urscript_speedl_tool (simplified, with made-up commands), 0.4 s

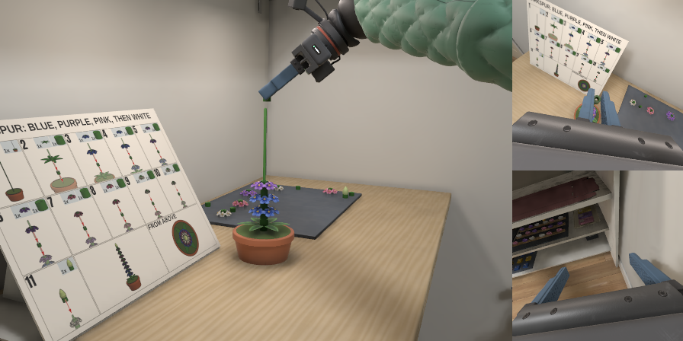R 702 517 1229, -74 54 40, 47 0 88, 110. L 20 19 870, -76 65 7, 10 0 100, 13. Base. Camera 1082, 0 18 98, 100 -1 0

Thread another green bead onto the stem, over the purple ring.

right: speedl(in_tool([0.000, 0.000, 0.000, 0.00, 0.00, 0.00]), a=5)
right: rq_move(0)
left: speedl(in_tool([-0.030, -0.001, 0.028, 0.00, 0.00, 0.00]), a=5)
left: rq_move(233)
set_base([0.000, 0.000, 0.000])
